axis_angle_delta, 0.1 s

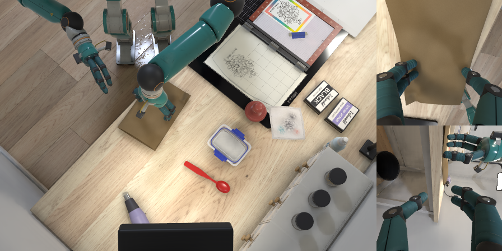R 531 -105 763, 90 40 -15, 8 19 98, 45, tips 0 -31 146, 12 31 147, -12 31 146. L 613 47 767, 0 0 -100, -57 -82 0, 84, tips 0 52 145, 12 -50 147, -12 -49 147. Camera 1041 71 1995, -28 6 -96, 8 100 4

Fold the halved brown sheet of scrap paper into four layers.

right position: 0.3 -0.1 -0.1; rotation: 0.87 0.48 -0.09 5.6; gripper: 4.5; thumb: 0.0 0.0 0.0; index: 0.0 0.0 0.0; middle: 0.0 0.0 0.0
left position: 0.0 -0.7 -0.5; rotation: -0.13 0.09 -0.99 9.6; gripper: 8.2; thumb: 0.0 0.0 0.0; index: 0.0 0.4 0.1; middle: 0.0 -0.1 0.0
